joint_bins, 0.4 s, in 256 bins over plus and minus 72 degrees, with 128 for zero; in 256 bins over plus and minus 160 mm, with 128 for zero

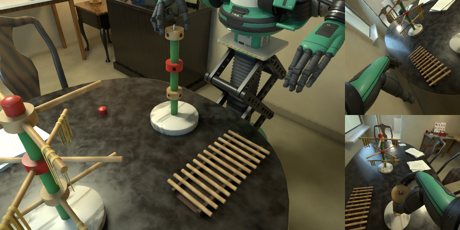R joints 127 24 -98 105 72 -71 118, 525 71 361, 18 47 -86, 94 -35 1, 67, tips 15 5 124, 24 88 126, 6 87 125, -10 42 57, -22 41 52. L joints 64 114 -43 119 100 -60 13, 411 444 314, 0 0 -100, -100 0 0, 96, tips 15 12 123, 21 -106 124, 4 -106 125, -13 -107 122, -28 -104 102. Torso joints 229. Base. Camera 1019 674 627, -50 -61 -61, -78 63 0

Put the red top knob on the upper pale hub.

131 132 131 129 132 125 124 166 128 136 128 128 124 128 128 121 128 128 127 134 129 126 133 128 128 128 128 128 128 128 255 128 128 128 128 128 128 128 128 128 128 128 128 128 128 128 128 128 128 128
